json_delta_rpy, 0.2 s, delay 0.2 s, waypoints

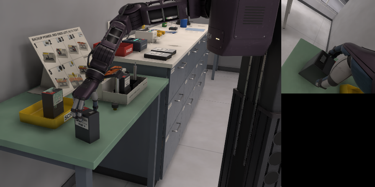R 545 15 88, 0 0 -100, 72 70 0, 60, tips 12 3 105, 20 75 105, 5 76 105, -9 34 55, -18 32 50. Base. Camera 548 866 484, -19 -92 -35, -98 19 4

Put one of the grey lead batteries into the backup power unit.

{"arm": {"grip": 0.57, "thumb": {"thumb_x": 0.0, "thumb_y": 5.6, "thumb_z": 0.0}, "index": {"index_x": 0.0, "index_y": -9.0, "index_z": 0.0}, "middle": {"middle_x": 0.0, "middle_y": -7.9, "middle_z": 0.0}, "ring": {"ring_x": 0.0, "ring_y": 0.0, "ring_z": 0.1}, "little": {"little_x": 0.2, "little_y": 0.0, "little_z": 0.0}}, "base": {"forward": 0.5, "left": -0.6, "turn_left": 0.0}}
